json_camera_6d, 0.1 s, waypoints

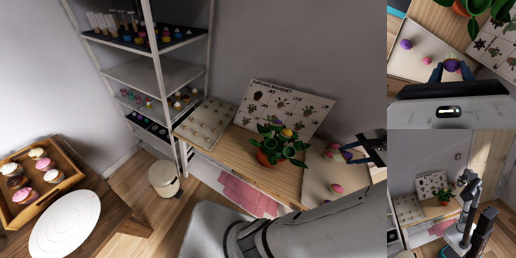R 589 99 492, 0 42 91, -12 -90 42, 42. Base. Camera 641, 0 -68 -74
{"arm": {"position": [0.589, 0.099, 0.492], "rotation": [-0.993, 0.106, -0.051, -0.118, -0.900, 0.419], "gripper": 0.042}, "base": [0.000, 0.000, 0.000]}

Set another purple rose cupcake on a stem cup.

{"arm": {"position": [0.537, 0.071, 0.487], "rotation": [-0.993, 0.041, -0.111, -0.077, -0.934, 0.348], "gripper": 0.033}, "base": [0.000, 0.000, 0.000]}
